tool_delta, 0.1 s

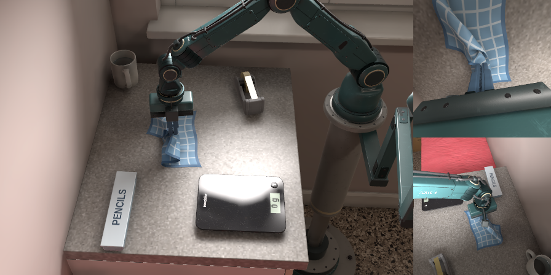R -95 990 921, -1 100 0, 100 1 9, 2. Camera 1909, 0 74 67, 100 0 0

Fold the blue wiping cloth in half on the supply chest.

R499514497499500500498
